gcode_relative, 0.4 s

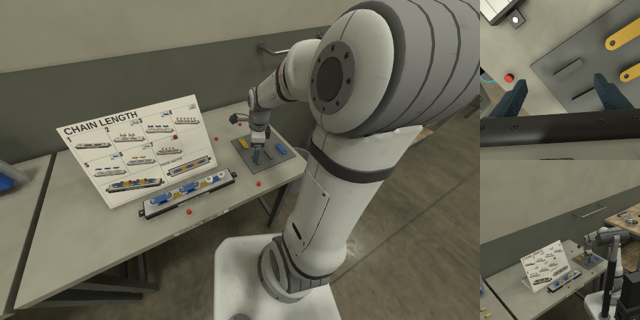R 453 43 948, 0 1 -100, 99 -12 0, 92. Base. Camera 0 144 1434, 64 -5 -77, -8 -100 0

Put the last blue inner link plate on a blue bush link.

G91 G1 X42.2 Y-89.0 Z-9.7 A-0.1 B0.1 C19.7 S91.6
